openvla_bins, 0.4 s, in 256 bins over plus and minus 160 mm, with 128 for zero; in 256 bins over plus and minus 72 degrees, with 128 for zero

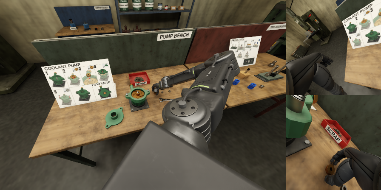R 106 -22 810, 0 67 74, -42 -67 61, 38, tips 12 14 104, 20 65 105, 6 65 105, -8 34 56, -18 32 51. L -477 108 298, 0 68 74, 83 42 -38, 81, tips 13 10 103, 18 -89 104, 3 -90 105, -11 -90 102, -24 -88 86. Base. Head -56 48. Camera 599, 0 -67 -74

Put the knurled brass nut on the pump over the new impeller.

128 128 128 128 128 128 93 128 132 128 128 124 128 128 124 128 128 128 128 128 128 128 128 128 128 128 128 128 255 128 128 128 128 128 128 128 128 128 128 128 128 128 128 128 128 128 128 128 128
